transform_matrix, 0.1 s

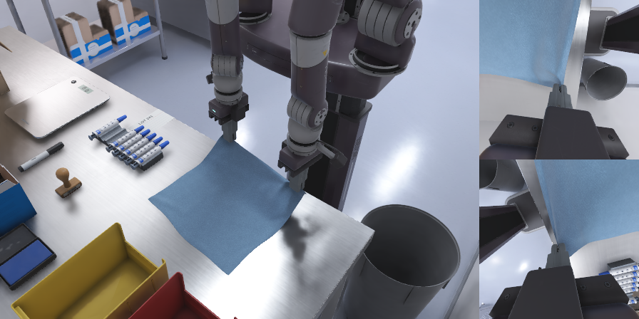R 272 -80 82, 1 1 -100, 99 -15 1, 3. L 306 158 83, 0 0 -100, -99 16 0, 2. Camera 886 469 800, -55 -46 -70, -64 77 -1
right matrix: 0.152 0.988 0.012 0.272 0.988 -0.152 0.009 -0.080 0.011 0.010 -1.000 0.082; gripper: 0.003
left matrix: -0.162 -0.987 0.001 0.306 -0.987 0.162 -0.004 0.158 0.004 -0.002 -1.000 0.083; gripper: 0.002

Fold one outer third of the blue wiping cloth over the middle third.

right matrix: 0.151 0.989 0.007 0.272 0.989 -0.151 0.006 -0.080 0.007 0.006 -1.000 0.105; gripper: 0.000
left matrix: -0.161 -0.987 -0.004 0.307 -0.987 0.161 -0.002 0.158 0.003 0.004 -1.000 0.106
